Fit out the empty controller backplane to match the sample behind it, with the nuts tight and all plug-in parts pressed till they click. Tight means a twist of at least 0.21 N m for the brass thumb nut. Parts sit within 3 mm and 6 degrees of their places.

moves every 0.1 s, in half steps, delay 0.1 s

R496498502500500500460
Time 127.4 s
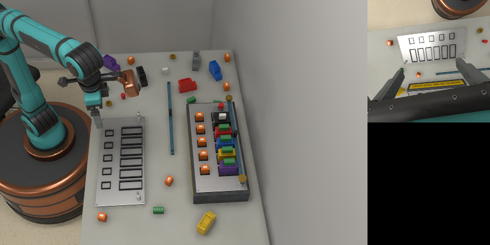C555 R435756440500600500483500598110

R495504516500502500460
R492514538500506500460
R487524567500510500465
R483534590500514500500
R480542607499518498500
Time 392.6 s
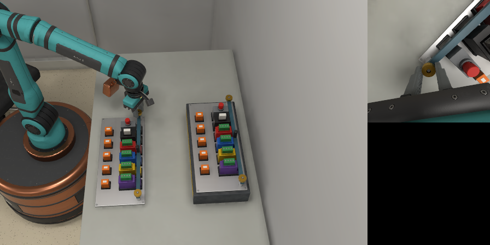C555 R458824492501600500449501414027

R498498501500522500500
R498498501500564500500
R498498501500606500500
R498498501500630500500
R498498501500640500500
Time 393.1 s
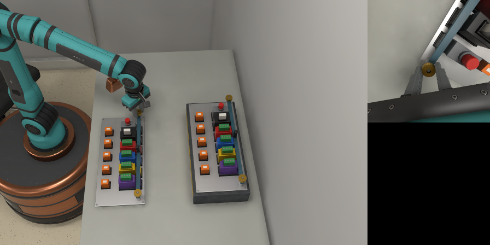C555 R458824492501600500427500432027

R498498501500642500500
R498498501502642499500
R498498501502642499500
R498498501502642499500
R498498501502642499500
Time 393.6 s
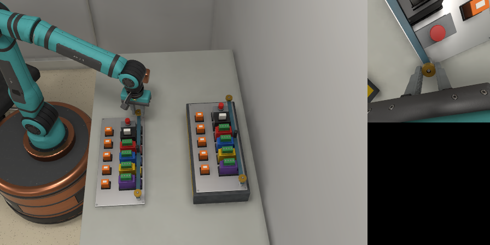C555 R458824492500600500404500527027

R498498501500642500500
R498498501500642500500
R498498501500642500500
R498498501500642500500
R498498501500642500500
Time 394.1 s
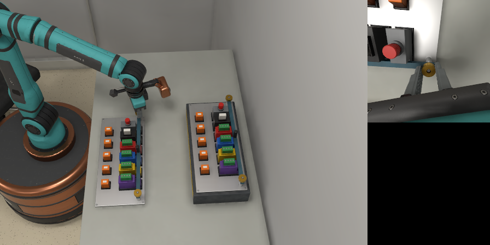C555 R458824492500600500475500597027

R498498501500644500500
R498498501500644500500
R498498501499642498500
R498498501499642498500
R498498501500642500500
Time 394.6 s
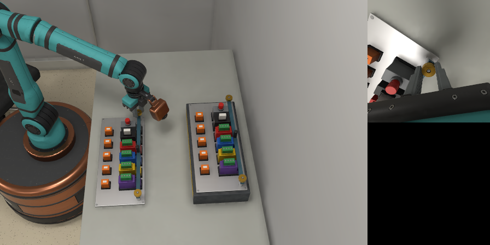C555 R458824492500600500571500571027

R498498501500642500500
R498498501500642500500
R498498501500642500500
R498498501500642500500
R498498501500642500500
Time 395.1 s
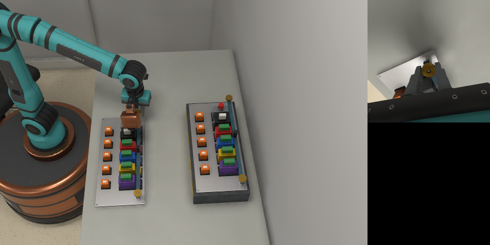C555 R458824492500600500597500475027

R498498501500642500500
R498498501500642500500
R498498501500640500500
R498498501500618500500
R498498501500574500500
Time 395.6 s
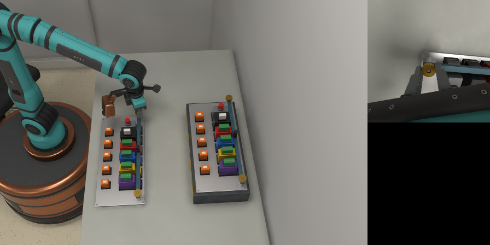C555 R458824492500600500528500404027

R498498501499534498500
hold
hold
hold
R498498501500500500510
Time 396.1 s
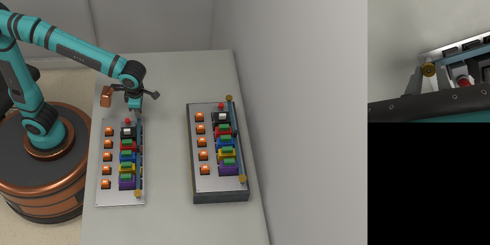C555 R458824492500600500496500400027

hold
hold
hold
R498498501500496500500
R498498501500458500500
R498498501500414500500
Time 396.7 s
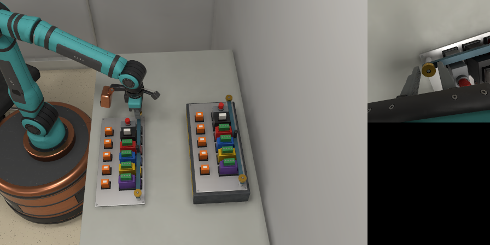C555 R458825492500600500498500400037

R498496501499378498500
R498496501499364498500
R496498502499360498500
R498498501498358501500
R498498501498358501500
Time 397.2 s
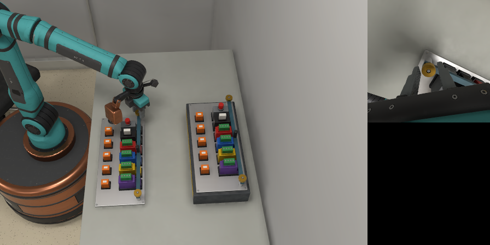C555 R458824492501600500575500434037

R498498501497358499500
R498498501499358498500
R496498502499358498500
R498496501500358500500
R498496501500358500500
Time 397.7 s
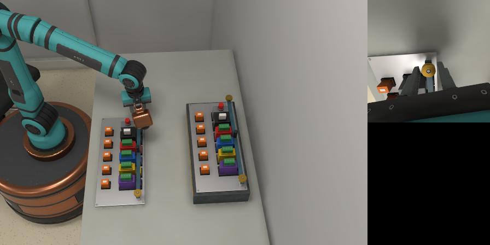C555 R458825492500600500595500532037

R498496501500360500500
R498498501500360500500
R498498501500358500500
R498498501500358500500
R498498501502358499500
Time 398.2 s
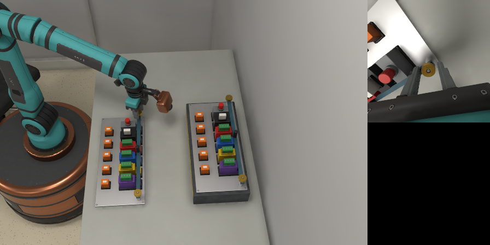C555 R458824492500600500521500598037

R498498501502358499500
R498498501502358499500
R498498501500358500500
R498498501500358500500
R498498501500358500500
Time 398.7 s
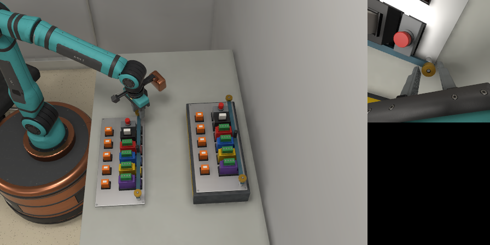C555 R458825492500600500427500568037

R498496501500360500500
R497496499500360500500
R498498501500358500500
R498498501500358500500
R498498501500358500500
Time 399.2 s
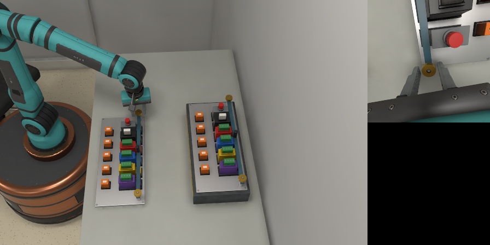C555 R458824492501600500404501472037

R498498501498364501500
R498498501498400501500
R498498501498444501500
hold
hold
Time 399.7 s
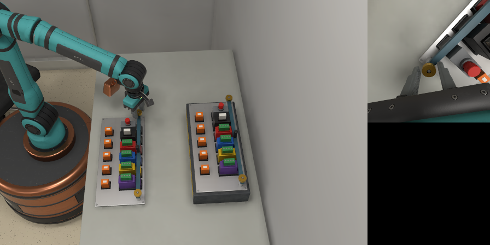C555 R458825492500600500449500414037

hold
hold
R498498501500500500463
hold
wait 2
R498496501500522500500
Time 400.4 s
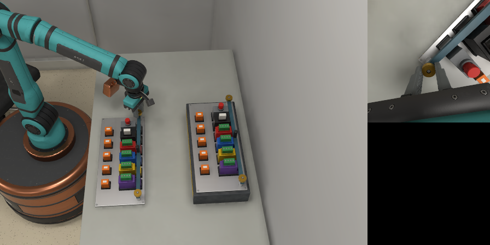C555 R458825492500600500450500414026

R498496501500566500500
R498498501500606500500
R498498501500630500500
R498498501500638500500
R498498501500642500500
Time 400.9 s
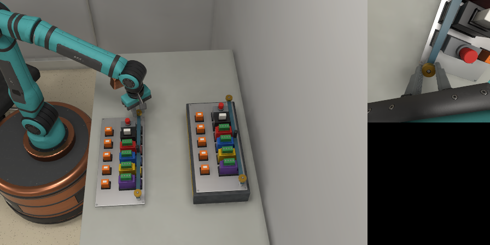C555 R458825492500600500415500448026

R499498503499642498500
R499498503499642498500
R499498503501642497500
R499498503501642497500
R499498503501642497500
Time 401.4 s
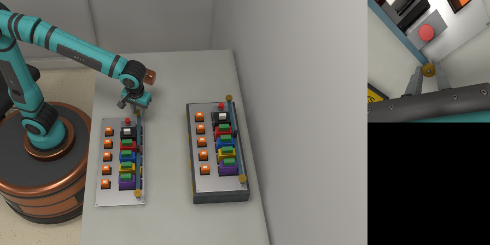C555 R458825492500600500412500547026

R498498501501642497500
R498498501499644498500
R498498501499644498500
R499498503500642500500
R499498503500642500500
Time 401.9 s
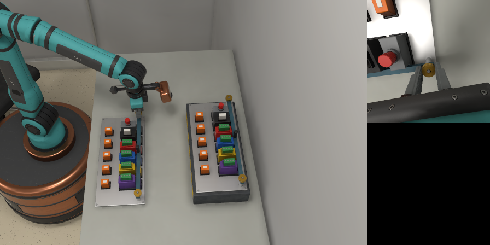C555 R458825492500600500496500600026

R498498501500642500500
R498498501500642500500
R498498501500642500500
R498498501500642500500
R498498501500642500500
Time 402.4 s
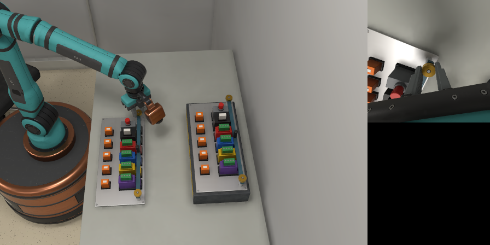C555 R458825492500600500584500555026

R498498501500642500500
R498498501500642500500
R498498501500642500500
R498498501500642500500
R498498501500642500500
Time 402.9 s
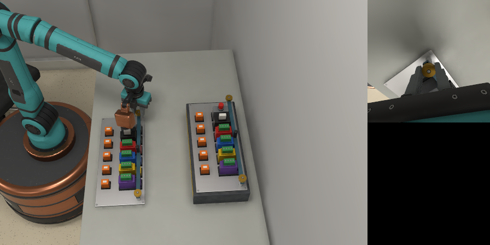C555 R458825492500600500590500456026

R498498501500642500500
R498498501500640500500
R498498501500618500500
R498498501500574500500
R498498501500534500500
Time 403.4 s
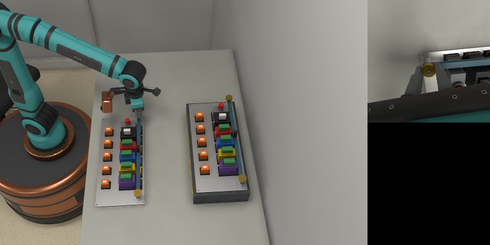C555 R458825492500600500511500401026

hold
hold
hold
R498496501500500500511
hold
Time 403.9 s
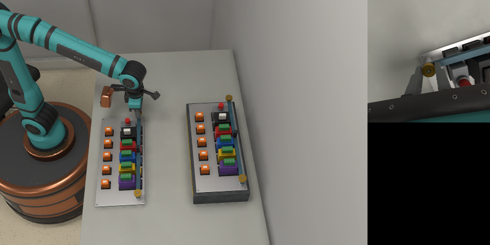C555 R458825492500600500496500400026

R498498501500496500500
R496498502500462500500
R496498502500420500500
R498498501500386500500
R498498501499370498500
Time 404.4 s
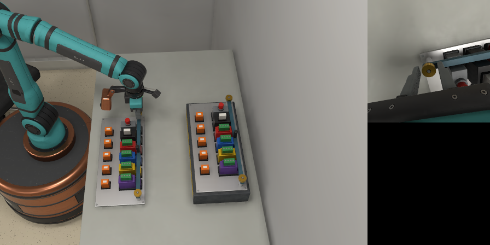C555 R458825492500600500514500401037

R498498501499366498500
R498496501499366498500
R498496501500366500500
R498498501498366501500
R498498501497366499500
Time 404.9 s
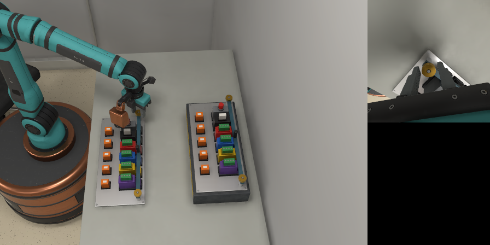C555 R458825492500600500589500455037

R498498501499366498500
R498496501499366498500
R498498501500368500500
R498498501500368500500
R496498502500366500500
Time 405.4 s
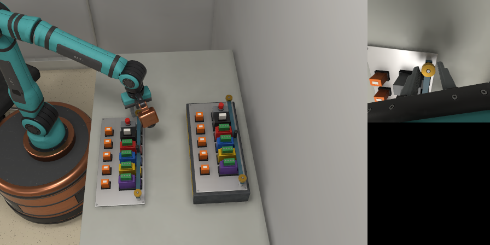C555 R458825492500600500587500549037

R496498502500366500500
R496496502499366498500
R498498501500366500500
R498498501500366500500
R498498501500366500500
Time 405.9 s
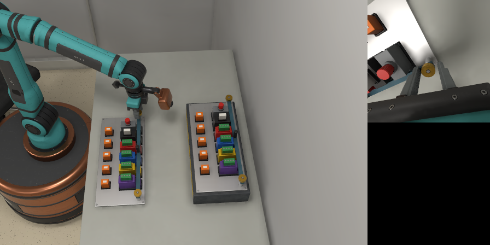C555 R458825492500600499509501600037

R498496501502366499500
R497496499502366499500
R497498499500368500500
R498498501500368500500
R498498501500372500500
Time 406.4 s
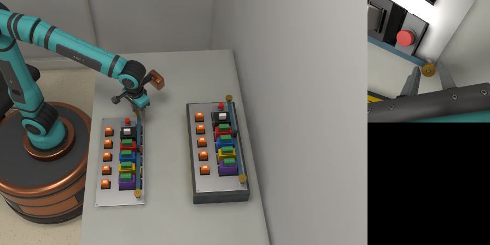C555 R458825492501600500422501563037

R498498501500406500500
R498498501500446500500
hold
hold
hold
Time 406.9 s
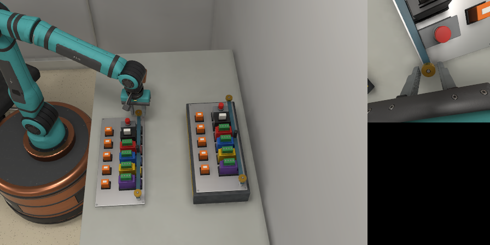C555 R458825492501600500400501507037

hold
R498498501500502500463
hold
hold
hold
R498498501500520500500
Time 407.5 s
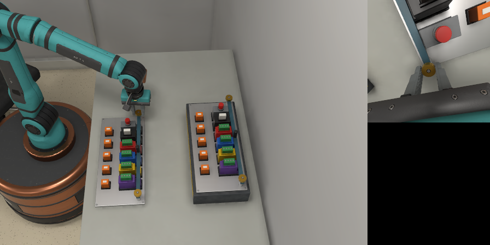C555 R458825492501600500400501507027

R498498501500564500500
R498498501500606500500
R498498501500632500500
R498498501500640500500
R498498501500642500500
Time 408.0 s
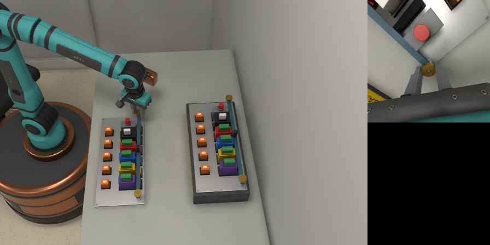C555 R458825492501600500415501553027

R498498501500642500500
R498498501500642500500
R496498502502642499500
R496498502502642499500
R496498502502642499500
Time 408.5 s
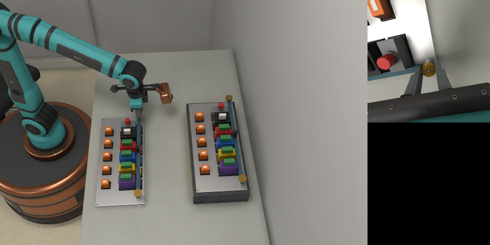C555 R458825492500600500502500600027

R496498502502642499500
R496498502500642500500
R496498502500642500500
R497498504502642499500
R497498504502642499500
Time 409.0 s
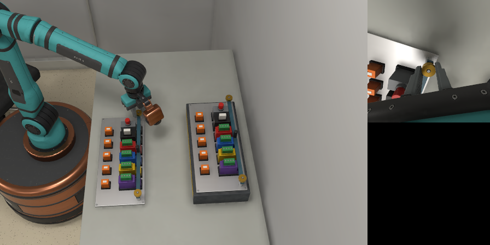C555 R458825492501600500587500549027

R497498504502630499500
R499498503502602499500
R499496503502576499500
R499496503502560499500
R499496503500556500500
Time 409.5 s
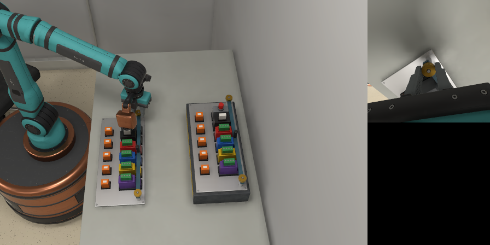C555 R458825492500600500594499466027

R499496503500554500500
R499496503500554500500
R499496503502554499500
R499496503502554499500
R499496503502554499500
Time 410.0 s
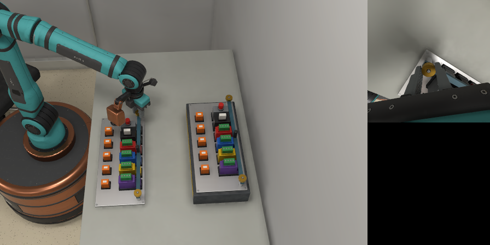C555 R458825492500600500573500432027

R498496501500548500500
R498496501500538500500
R496498502500528500500
R496498502500522500500
R496498502500520500500
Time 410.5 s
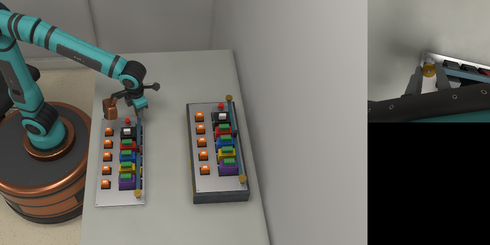C555 R458825492501600500549500413026

R496498502500520500500
R498498501500496500500
hold
R498498501500490500500
hold
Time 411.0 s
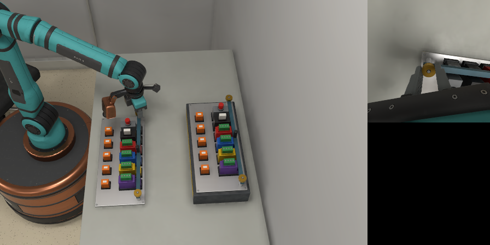C555 R458825492501600500543500410026

hold
R498498501500498500527
hold
hold
hold
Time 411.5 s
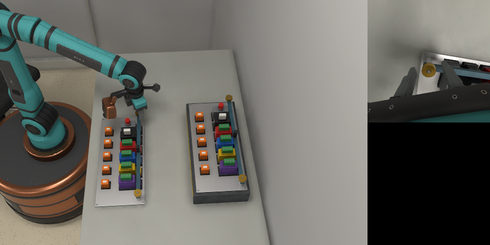C555 R458825492501600500545500410053

R498492501
R498474501
R498452501
R496426502
R496408502
R498394501
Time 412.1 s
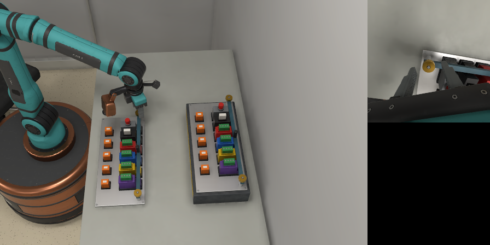C555 R458819492501600500545500411053

R498386501
R498388501
R496396502
R496412502
R498428501
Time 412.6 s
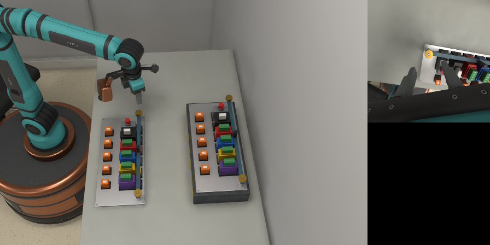C555 R458797492501600500545500411053

R498454501
hold
hold
hold
hold
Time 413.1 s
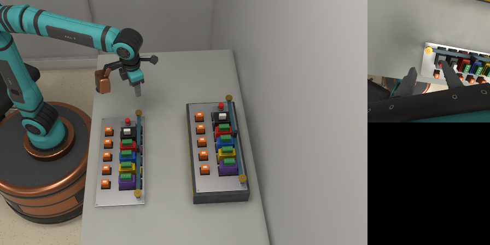C555 R458788492500600500545500411053

hold
hold
hold
hold
hold
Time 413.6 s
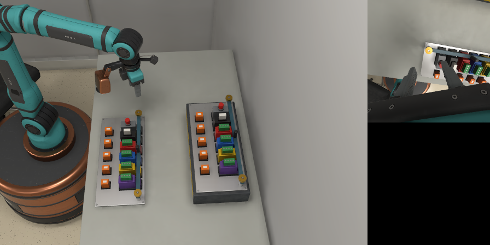C555 R458788492501600500545500411053

hold
hold
hold
hold
hold
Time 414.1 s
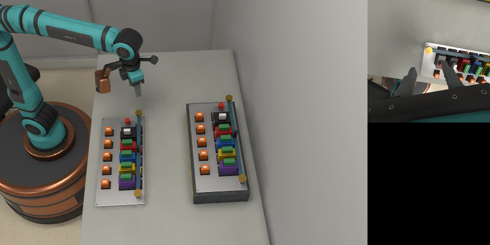C555 R458788492501600500545500411053

done
